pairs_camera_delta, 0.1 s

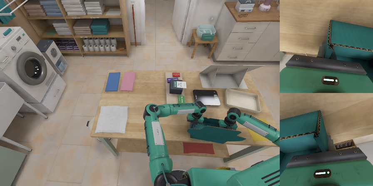R 636 312 1075, -3 81 59, 97 16 -18, 11. L 412 274 1114, -7 82 57, 97 18 -14, 12. Base. Camera 1988, -5 -58 -81

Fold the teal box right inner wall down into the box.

R: position x=+1 y=+1 z=+2 rotation rx=-0.5 ry=+0.0 rz=+0.3 grip=-1 | L: position x=-1 y=+11 z=+12 rotation rx=-2.2 ry=-1.4 rz=+1.7 grip=-4 | base forward=+0 left=+0 turn_left=+0.0
